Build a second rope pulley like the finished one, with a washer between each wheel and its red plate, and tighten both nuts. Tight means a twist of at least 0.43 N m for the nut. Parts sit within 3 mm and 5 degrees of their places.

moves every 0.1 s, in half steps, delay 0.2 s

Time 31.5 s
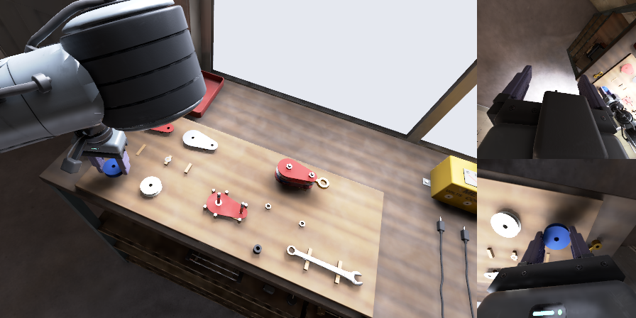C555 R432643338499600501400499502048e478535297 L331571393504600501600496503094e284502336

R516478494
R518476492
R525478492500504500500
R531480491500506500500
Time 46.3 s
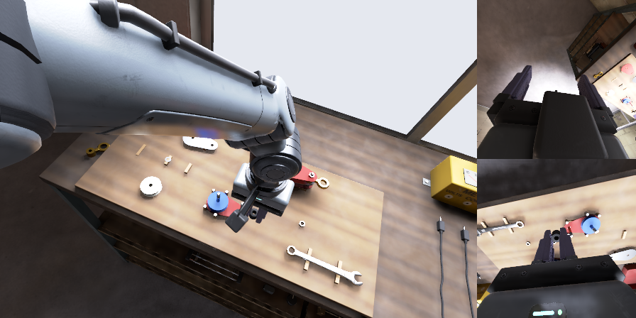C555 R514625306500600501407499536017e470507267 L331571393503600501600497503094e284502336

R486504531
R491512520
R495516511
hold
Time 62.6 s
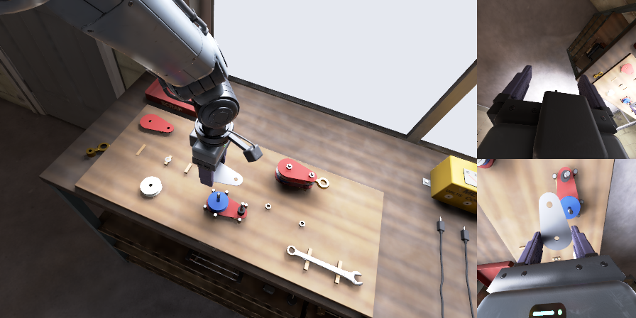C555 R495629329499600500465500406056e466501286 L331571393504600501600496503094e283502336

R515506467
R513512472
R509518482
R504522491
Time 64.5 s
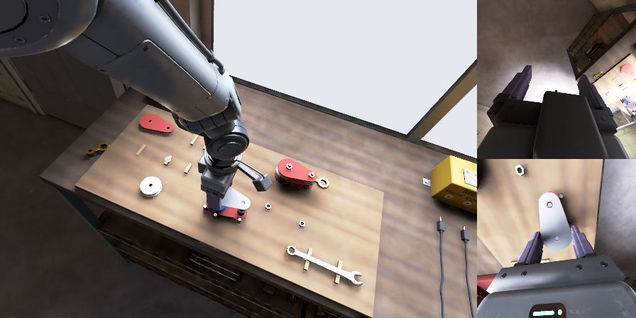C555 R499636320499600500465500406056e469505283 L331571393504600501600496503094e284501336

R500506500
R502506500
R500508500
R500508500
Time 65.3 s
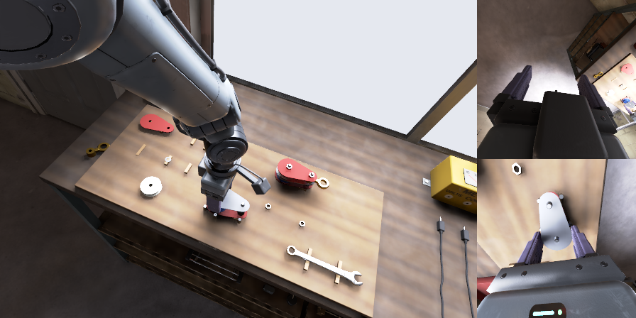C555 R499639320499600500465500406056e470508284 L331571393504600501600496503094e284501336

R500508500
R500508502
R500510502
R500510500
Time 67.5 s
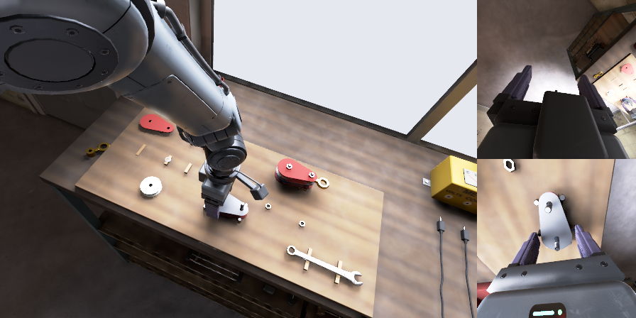C555 R499645320498600500465499406066e473512285 L331571393504600501600496503094e284502336

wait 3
R500488500e491486502
R500472500e485474500
R502458500
R498452501
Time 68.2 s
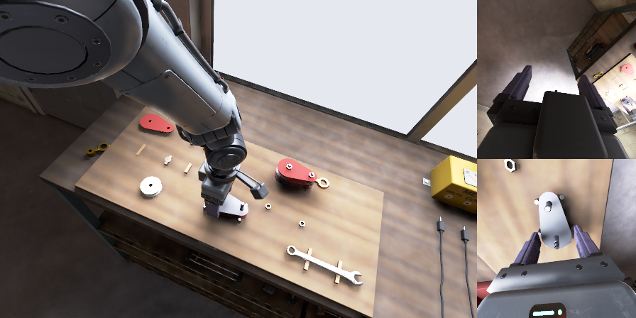C555 R499642320498600500465499406066e471509285 L331571393503600501600496503094e284502336

R485452502
R472454505
R452472510500508500500
R434492514500516500500
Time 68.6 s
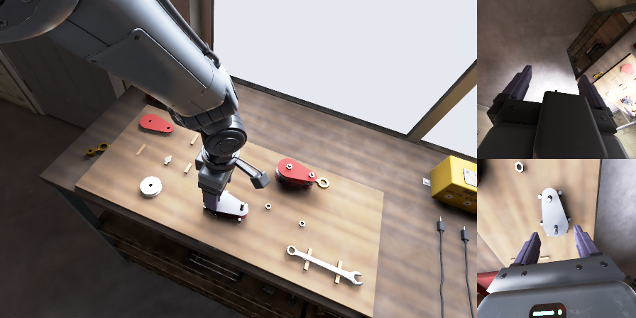C555 R495632321498600500465499406066e466501283 L331571393504600501600496503094e284502336

R426502516500524500500e496494499
R424502516500532500497e498498501
R424504516500536500500e502502500
R422504515501536502500e506508501
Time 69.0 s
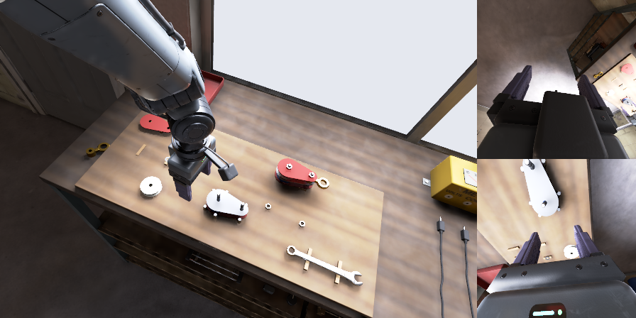C555 R480631324499600500449500414066e465499282 L331571393503600501600496503094e284501336

R424504516501534502500
R428506515500532500500
R437514513500530500500
R448524511500528500500
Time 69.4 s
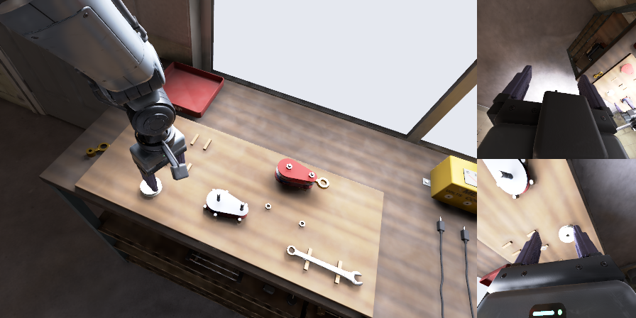C555 R463632327499600501428500430063e466502283 L331571393503600501600496503094e284501336

R467538506500522500500
R485546502500514502500
R496542501
R500532500e509524515
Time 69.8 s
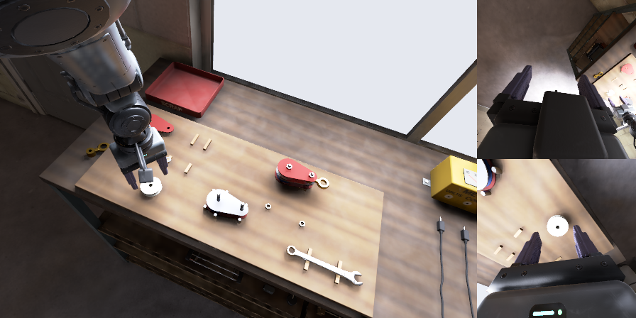C555 R455639329499600501418500443063e471510287 L331571393503600501600497503094e284501336

R500518500
hold
hold
hold
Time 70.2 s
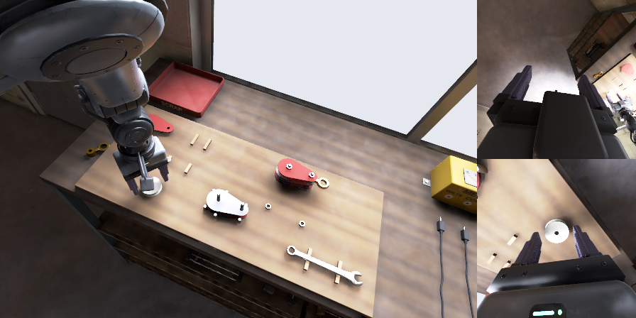C555 R455644329498600501417499444063e473514289 L331571393504600501600496503094e284502336

R500502500
R500506500
R500510500
R500512500
R500512500
R500510500500500498500
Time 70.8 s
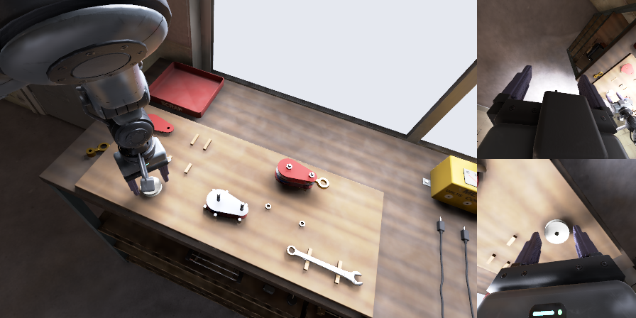C555 R455645329498600501417499444063e474515290 L331571393504600501600496503094e284502336

R500510502
R500512502
R500512500
R498510500498500500500
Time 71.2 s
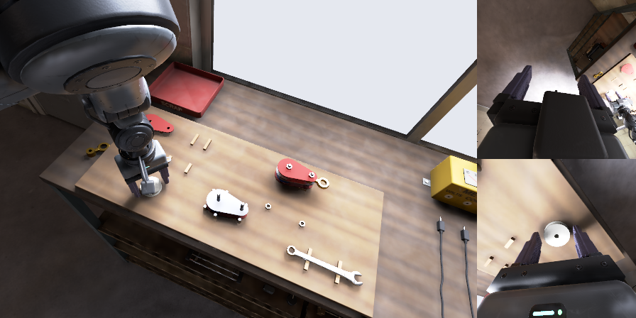C555 R455648329499600502417500444063e475518290 L331571393503600501600496503094e284502336

R498508500
R500504500
R500500500
hold
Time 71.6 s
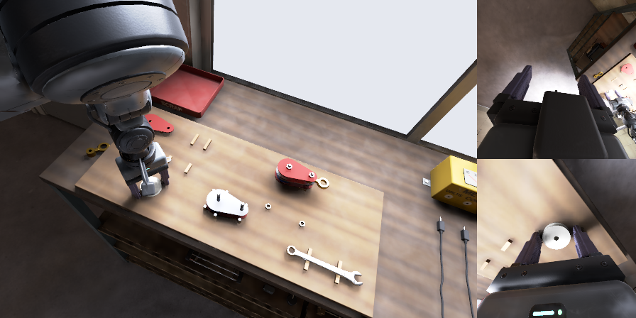C555 R455650329499600501417500444063e475520291 L331571393503600501600496503094e284502336

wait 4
R500500500500500500492
hold
hold
hold
R502500500500500500492
R502500500500500500492
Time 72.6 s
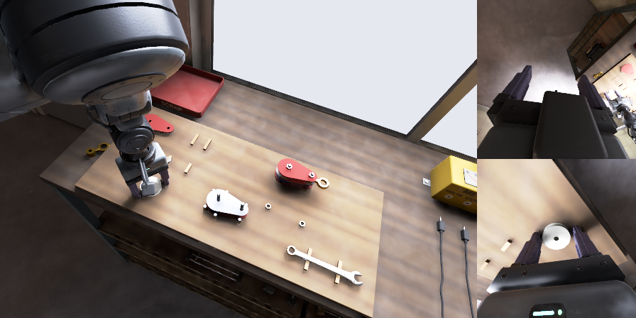C555 R455650329499600501417500444055e475520291 L331571393504600501600496503094e284502336

R500500500500500500492
hold
hold
R500500500500500500492
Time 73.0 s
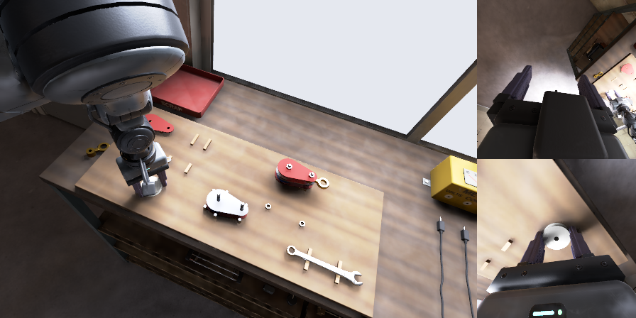C555 R455650329499600501417500444048e475520291 L331571393504600501600496503094e284502336

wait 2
R500494500
R500486500
R500480500
R500478500
R500476498
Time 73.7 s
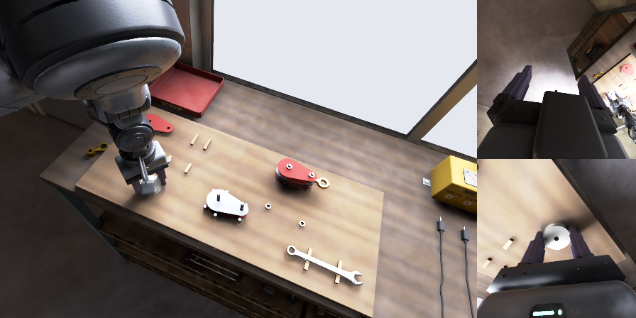C555 R455647329499600501417500444048e474518290 L331571393504600501600496503094e284502336

R500472500
R504468499
R508468500500502500500
R515470498500508500500
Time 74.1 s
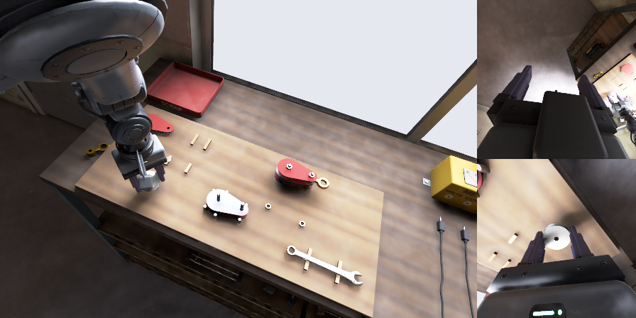C555 R455641329499600501417500444048e472512288 L331571393504600501600496503094e284502336

R523472498500512500500
R532478496500516500500
R536482495500518500500
R539486493500520500500
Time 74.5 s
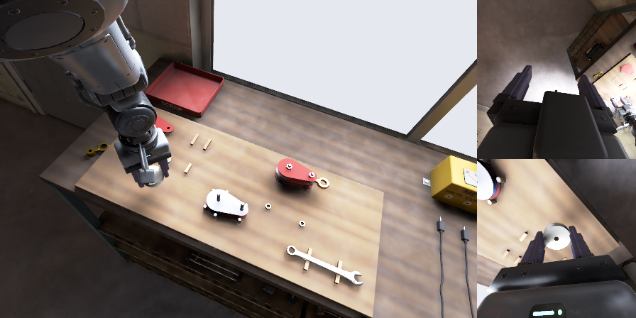C555 R459636329499600501414500449048e470507285 L331571393504600501600496503094e284502336

R541488494500520500500
R543490494500520500500e494488490
R545490495500520500500e494490492
R545490495500520500500
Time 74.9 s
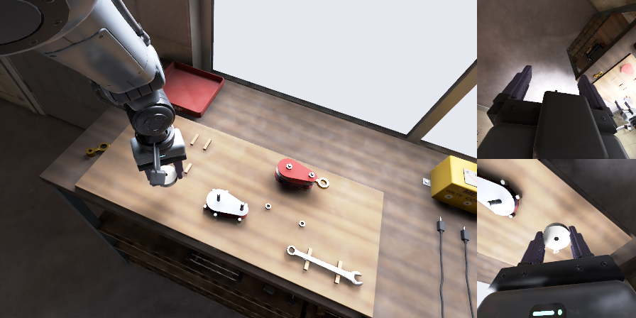C555 R469632327499600501406500465048e468504281 L331571393504600501600496503094e284502336

R543488494500520498500
R541490494500520498500
R543492492500520500500
R542494490500520500500
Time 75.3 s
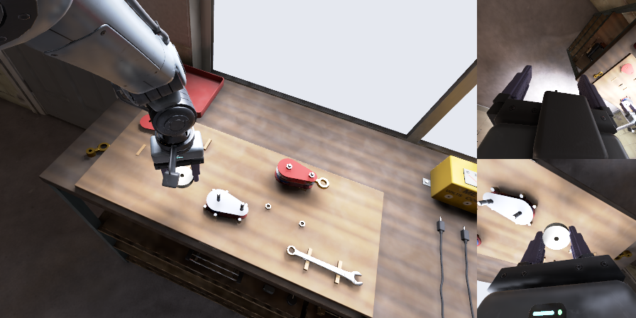C555 R478630325500600501402501480048e467503278 L331571393504600501600496503094e284502336

R539496491500518500500
R537498491500518500500
R538498489500518500500
R534500488500514500500
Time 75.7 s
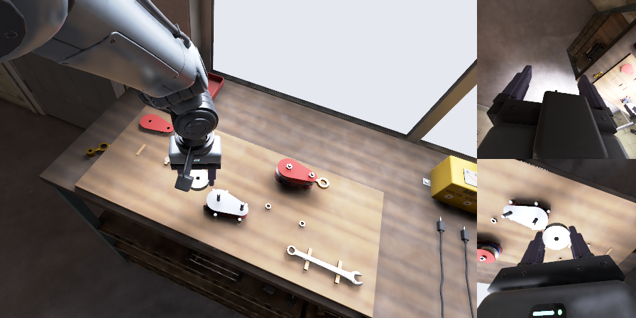C555 R487629323500600501400500494048e468503276 L331571393504600501600496503094e284502336

R534502490500510500500
R531504491
R527508492
R518514494
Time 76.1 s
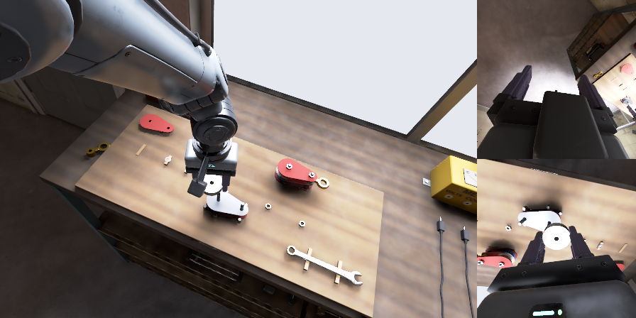C555 R494629321500600501400500502048e469504275 L331571393504600501600496503094e284502336

R511518499
R504518499
R502514499
R500508500
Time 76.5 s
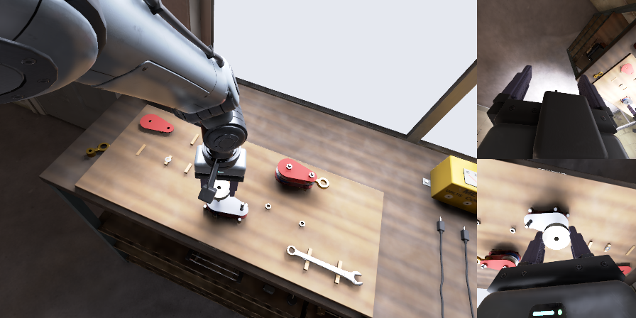C555 R497633320500600501400500502048e470507276 L331571393504600501600496503094e284502336

hold
hold
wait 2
R499500498
R499502498
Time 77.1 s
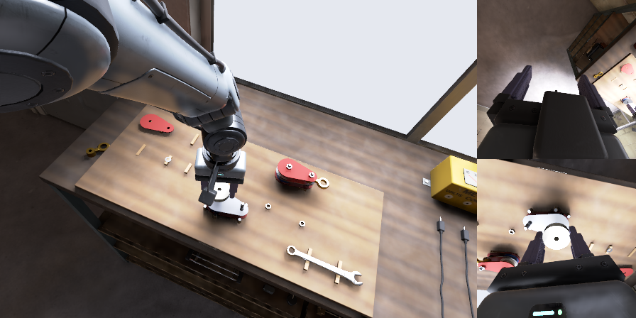C555 R497634320500600501400500502048e471508276 L331571393504600501600496503094e284502336

R499504498e499498506
hold
R500504500
hold
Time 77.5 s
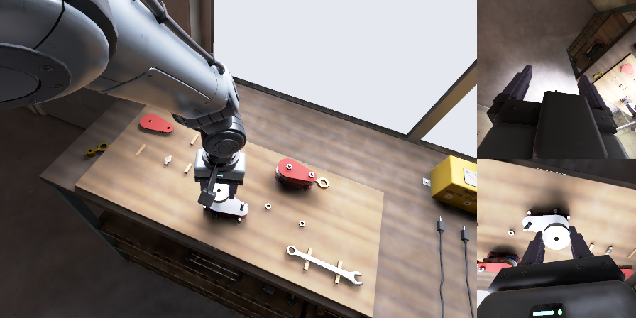C555 R497635319500600501400500502048e471507277 L331571393503600501600496503094e284502336

R500504500
R500506500
R500506500
R500508500
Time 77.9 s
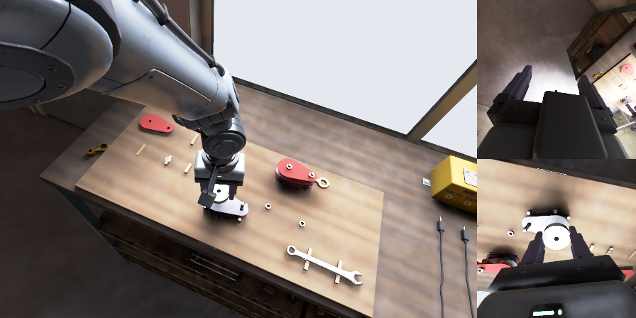C555 R496636319500600501400500502048e471508277 L331571393504600501600496503094e284502336

R502510500
R500510500
R500510500
R500512500
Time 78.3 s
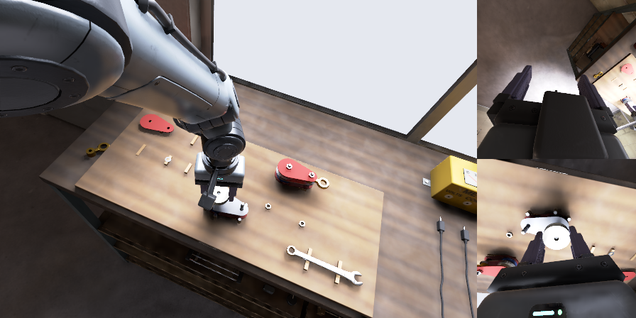C555 R497637319500600501400500502048e472509277 L331571393504600501600496503094e284502336

R500512500
R500510500
R500510500
R500510500
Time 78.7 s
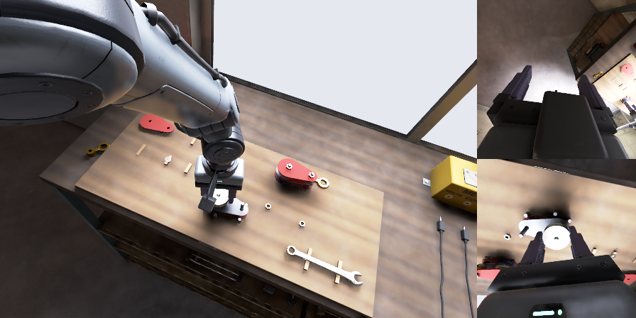C555 R497640319500600501400500502048e473512278 L331571393504600501600496503094e284502336

R500512500
R500510500
R500506500
R500502500
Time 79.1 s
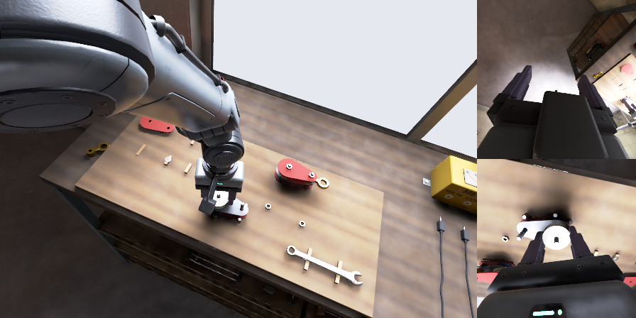C555 R497643320500600501400500502048e474513278 L331571393504600501600496503094e284502336

R500502500
R500504500
R500504500
hold
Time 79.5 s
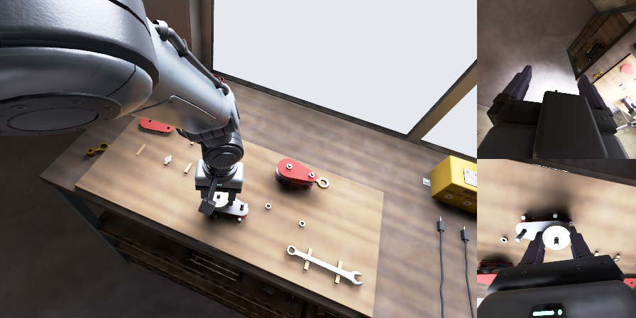C555 R497643320500600501400500502048e474514279 L331571393504600501600496503094e284502336

R500500500
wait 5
R500500500500500500514
R500500500500500500509
hold
hold
hold
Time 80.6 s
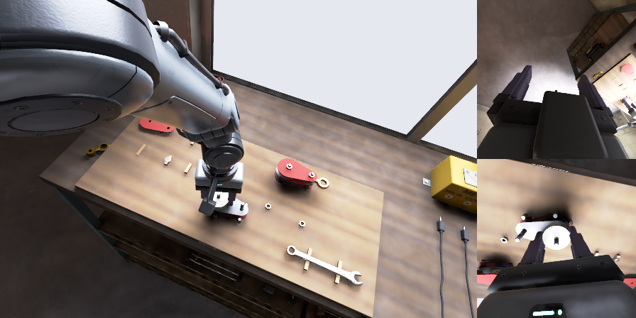C555 R497643320500600501400500502057e474514279 L331571393504600501600496503094e284502336

hold
hold
hold
R500486500
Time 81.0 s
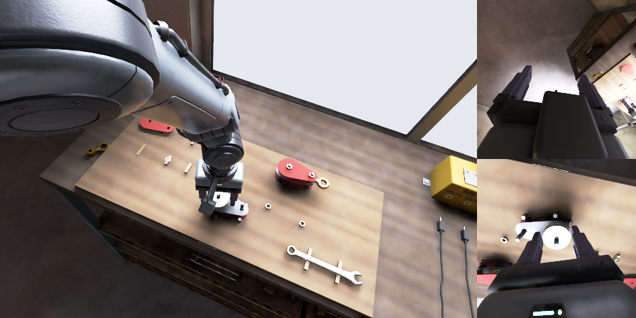C555 R497643320500600501400500502057e474514279 L331571393504600501600496503094e284502336

R498470500
R500458500
R498452501
R487452511
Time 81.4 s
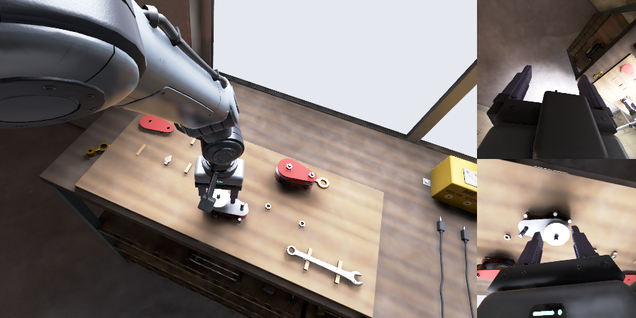C555 R496638319500600501400500502057e472510277 L331571393504600501600496503094e284502336

R474458522500502500493
R458478535500506500500
R445496544500508500492
R440506551500514502500
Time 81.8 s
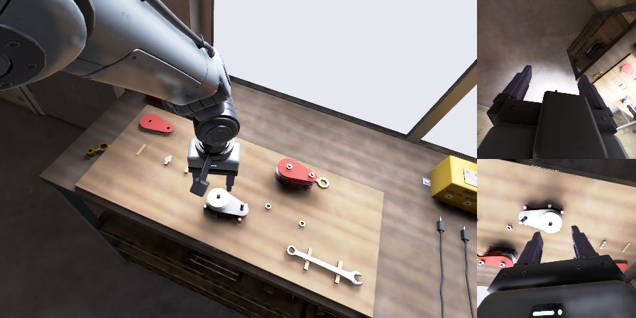C555 R491629324500600502400500504057e469505276 L331571393504600501600496503094e284502336

R439506553500518502492e511520530
R437506552500520500500
R437506552500520500492
R437508552500520500500
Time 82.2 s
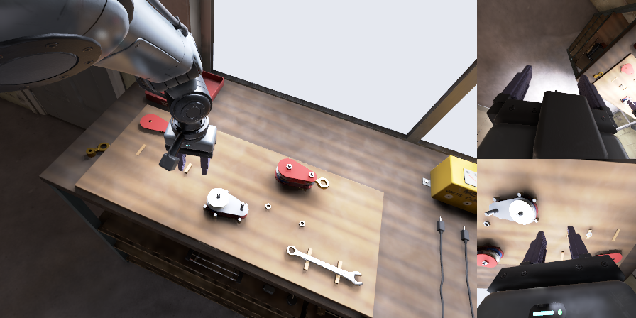C555 R478630336500600501401500516044e472509282 L331571393503600501600497503094e284501336

R442508549500518500493
R447516544500516500500
R456526536500516500500e509538537
R474538522500512500500e507536531
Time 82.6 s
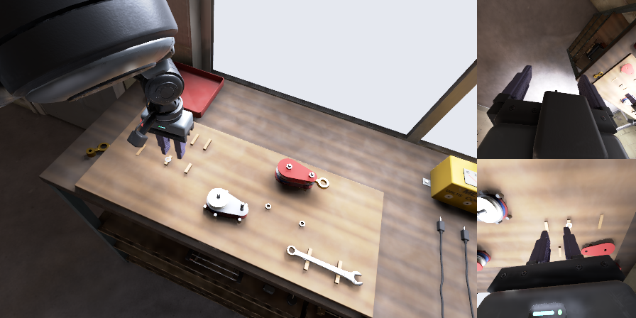C555 R465633347500600501405500530029e475518289 L331571393503600501600497503094e284501336

R489546510500508500500e509536521
R498542501
R500532502502500500500
R500518502
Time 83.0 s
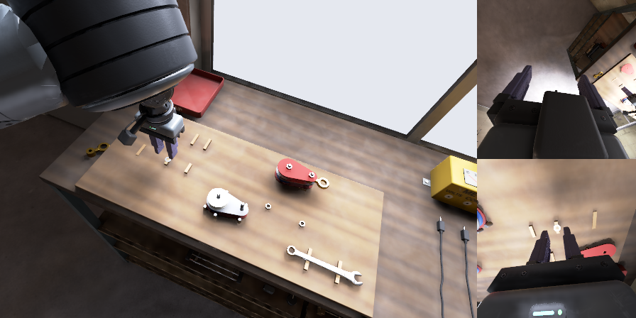C555 R461641350501600501407500537029e477526295 L331571393503600501600497503094e284501336

hold
R500500500
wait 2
R500510500
R500520500
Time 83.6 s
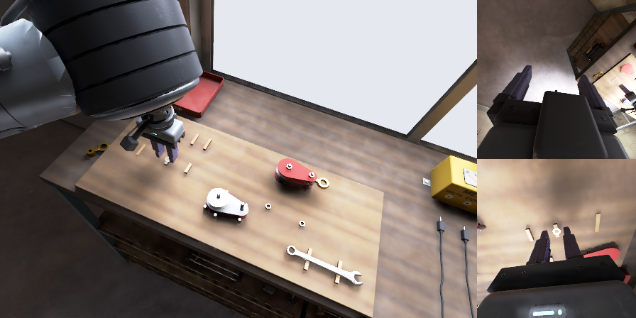C555 R461644350501600502407500536029e477528295 L331571393504600501600496503094e284501336

R500524498498500501500
R500520500
R500512500
hold
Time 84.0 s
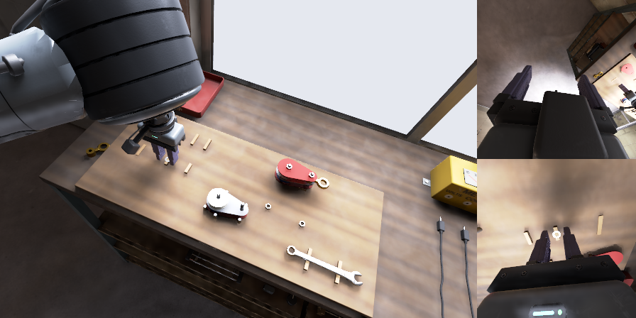C555 R461648350500600501407500536029e478531296 L331571393503600501600496503094e284501336

hold
R500500500500500500496
hold
hold
hold
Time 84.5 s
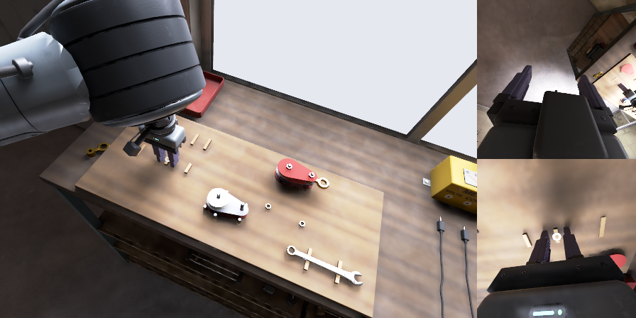C555 R461649350500600501407500536029e478531297 L331571393503600501600496503094e284501336

R500500500500500500496
hold
R500500500500500500496
hold
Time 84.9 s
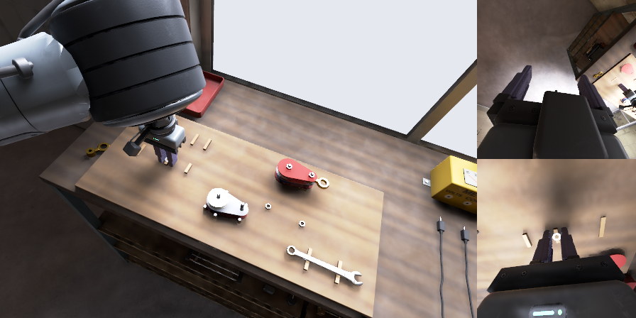C555 R461649350500600501407500536021e478531297 L331571393504600501600496503094e284501336

R500500500500500500496
hold
hold
hold
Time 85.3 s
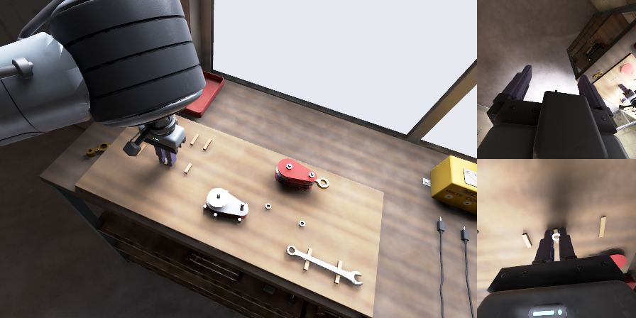C555 R461649350500600501407500536015e478531297 L331571393504600501600496503094e284501336

R500492500500500500496
R500482500
R500476500
R500472500
R502468499
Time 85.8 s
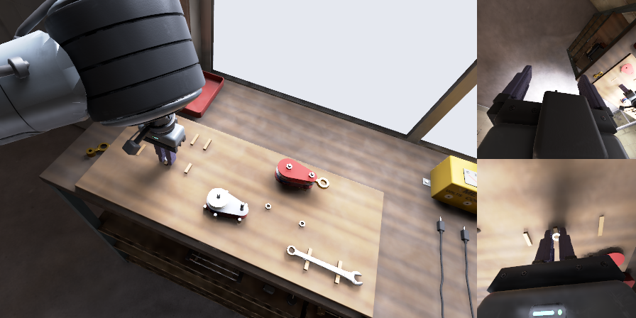C555 R461647350500600501407500536015e478530296 L331571393504600501600496503094e284501336

R505466497e492468490
R511468490500498500500
R519470484500494500500
R527476476500490500500
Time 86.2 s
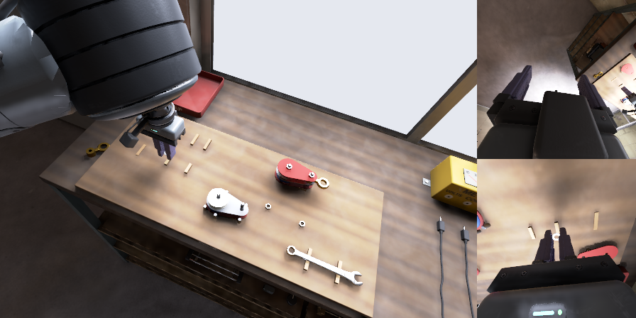C555 R462639349500600501407500536015e476523293 L331571393504600501600496503094e284502336

R534482472500486500500
R537486470500484500500
R537488468500484500500
R537488468500484500500
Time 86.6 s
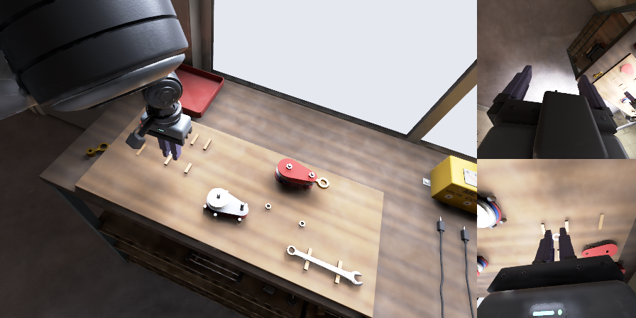C555 R468634344500600501404500528015e475517287 L331571393504600501600496503094e284502336

R537488468500484500500
R539488467500484500500
R539490467500484500500
R539492469500484498500
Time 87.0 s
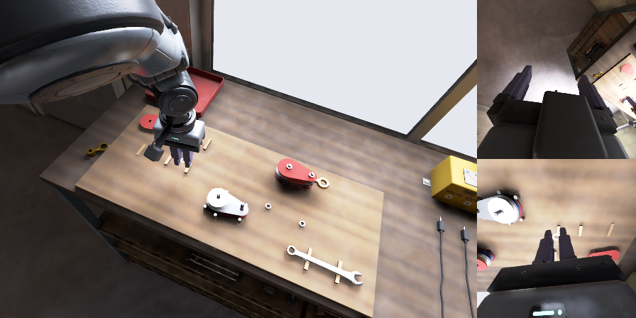C555 R476632336500600501401499516015e472511281 L331571393504600501600496503094e284502336

R539494469500484500500
R539496469500484500500
R539496469502486500500
R534498472502486500500e490484491
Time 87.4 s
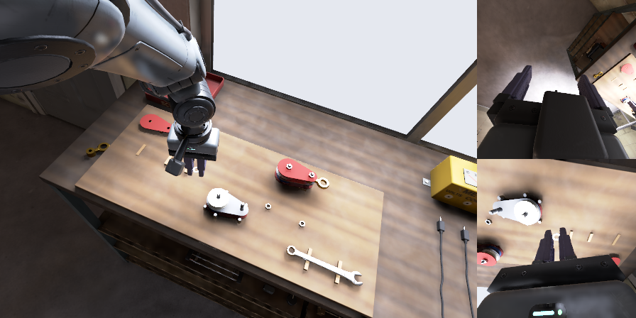C555 R485630329499600501400499503015e470507278 L331571393504600501600496503094e284502336

R534500473500486500500
R531504475
R528508478
R519514484
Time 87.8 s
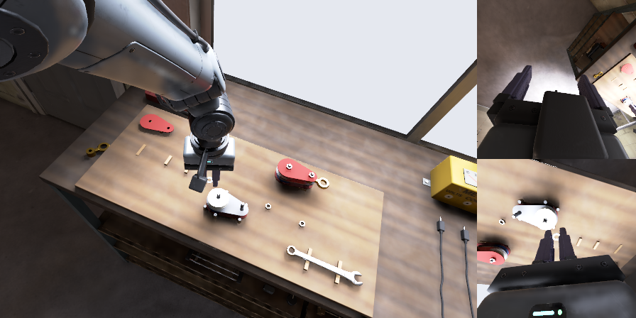C555 R492630323499600502400499494015e469505277 L331571393504600501600496503094e284502336

R513520489
R505520495500500498500
R500518498
R500512500
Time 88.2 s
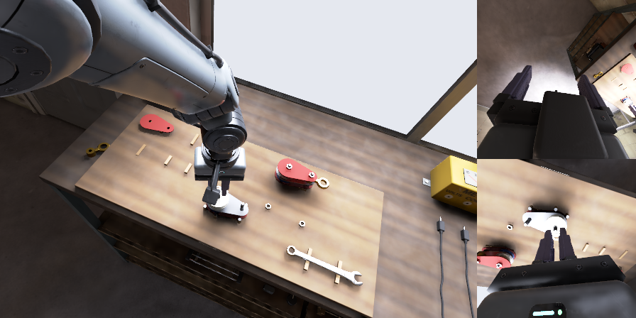C555 R497633320499600502400499493015e470506276 L331571393504600501600496503094e284502336

hold
hold
hold
hold
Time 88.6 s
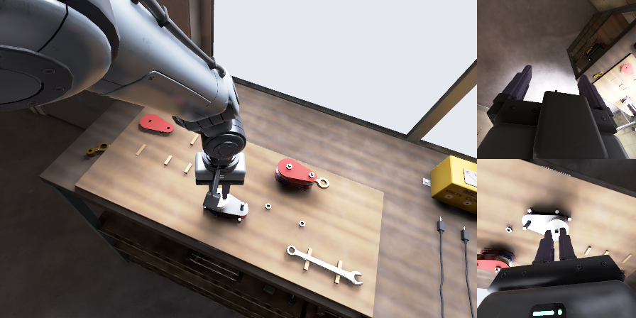C555 R497635319500600502400500493015e471508277 L331571393504600501600496503094e284502336

hold
R498502500
R498504500
R500504500
R500504500
R500504500
hold
